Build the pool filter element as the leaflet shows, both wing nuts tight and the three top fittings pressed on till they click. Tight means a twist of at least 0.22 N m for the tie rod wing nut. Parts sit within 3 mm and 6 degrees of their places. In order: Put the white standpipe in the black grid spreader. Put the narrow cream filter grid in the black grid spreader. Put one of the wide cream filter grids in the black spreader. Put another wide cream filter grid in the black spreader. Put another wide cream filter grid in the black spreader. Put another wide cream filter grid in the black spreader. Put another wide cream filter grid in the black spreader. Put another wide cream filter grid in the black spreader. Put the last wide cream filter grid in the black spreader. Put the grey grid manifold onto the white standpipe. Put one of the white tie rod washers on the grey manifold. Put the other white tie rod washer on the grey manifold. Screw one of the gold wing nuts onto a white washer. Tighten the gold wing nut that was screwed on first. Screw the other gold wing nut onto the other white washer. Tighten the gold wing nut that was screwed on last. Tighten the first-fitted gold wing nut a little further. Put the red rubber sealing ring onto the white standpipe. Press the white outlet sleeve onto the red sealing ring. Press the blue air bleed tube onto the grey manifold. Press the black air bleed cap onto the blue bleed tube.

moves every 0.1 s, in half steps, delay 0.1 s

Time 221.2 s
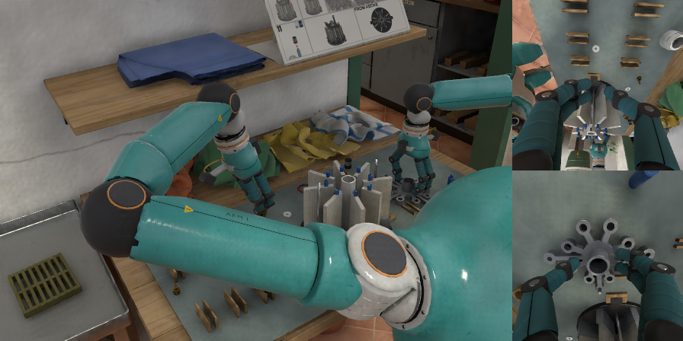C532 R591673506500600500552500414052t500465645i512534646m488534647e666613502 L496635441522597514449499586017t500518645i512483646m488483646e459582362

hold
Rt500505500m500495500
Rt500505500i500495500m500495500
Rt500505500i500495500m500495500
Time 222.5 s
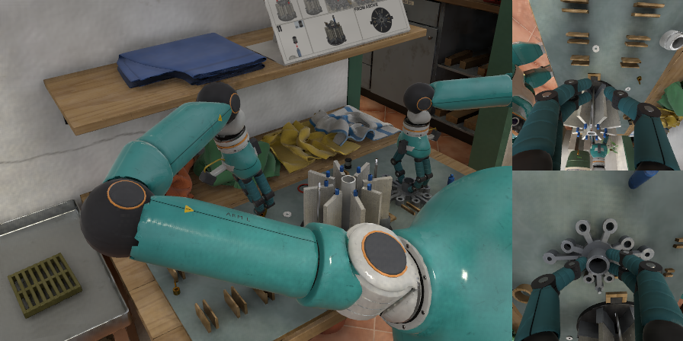C532 R591673506500600500552500414024t500478646i512519647m488520647e666613502 L496635441522597514449499586017t500518645i512483646m488483646e459582362

Rt500515494i500489496m500488495
Rt500516493i500487496m500486495
Rt500517493
Rt500518492i500486495m500486495
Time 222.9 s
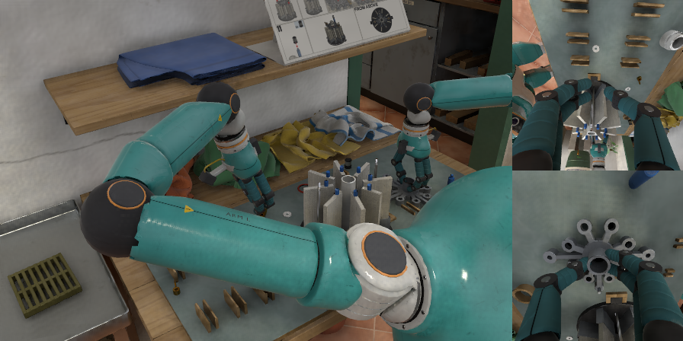C532 R591673506500600500552500415017t500483644i512518646m488517646e666613502 L496635441522597514449499586017t500518645i512483646m488483646e459582362

Rm500485495
R500490500t500519491i500485494m500484494
R500474500t500520491
R500452500500506500500i500484494e500474498
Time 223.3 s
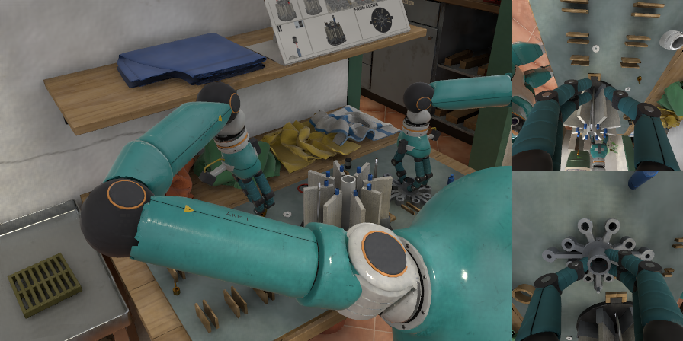C532 R591672506500600500552500415016t500484644i512518646m488517646e666613502 L496635441522597514449500586017t500518645i512483646m488483646e459582362

R500434498500516500500i500483493m500483492
R500426498500524500500t500520491i500481493m500481492
R497432497500532500500t500522489i500480491m500479490
R495436497500536500500
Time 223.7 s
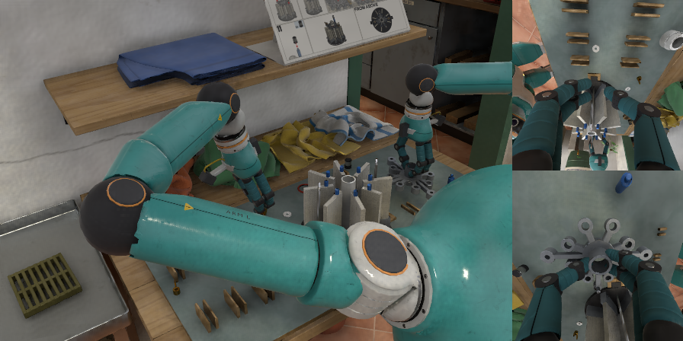C532 R591659506500600500543500410016t500485644i512518646m488517646e666607501 L496635441522597514449499586017t500518645i512483646m488483646e459581362

R495440497500536500500i500479491
R495440497500536500500
R495440497500536498500
R497440497500536498500
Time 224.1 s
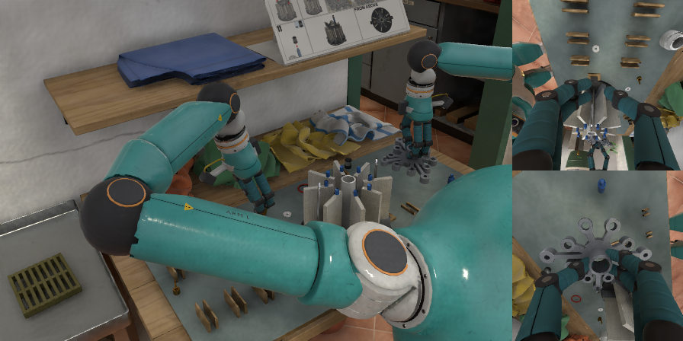C532 R590644505500600500513500401015t500485644i512518646m488517646e663601502 L496635441522597514449500586017t500518645i512483646m488483646e459581362

R497438497500536500500
R497438497500536500500e487472499
R495440495500536500500e485466497
R487446488500536500500e483462496
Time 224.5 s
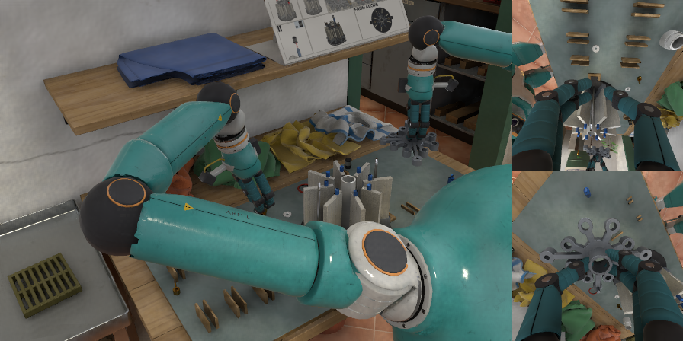C532 R589633505500600500489500401015t500485644i512518646m488517646e660597502 L496635441522597514449500586017t500518645i512483646m488483646e459581362

R478454482500536500500e475466499
R465466471500534500500e464468502
R448480458500532500500e453464502
R439492448500532500500e442472505
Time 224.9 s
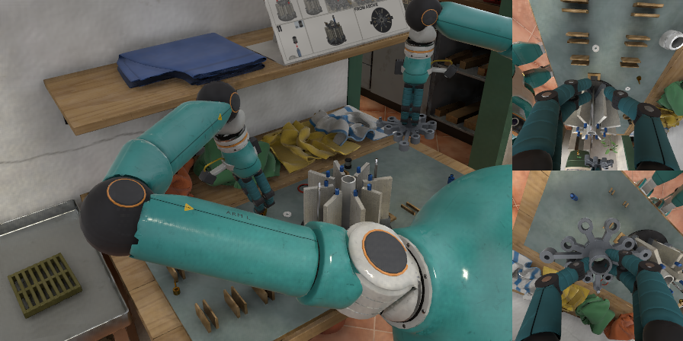C532 R585622501500600500463500407015t500485644i512518646m488517646e655590502 L496634441522597514449499586017t500518645i512483646m488483646e459581362

R437494446500530500500e437478504
R437500446500528500500e433482503
R435498447500528500500e431482501
R435496445498528502500t500521490e432480497
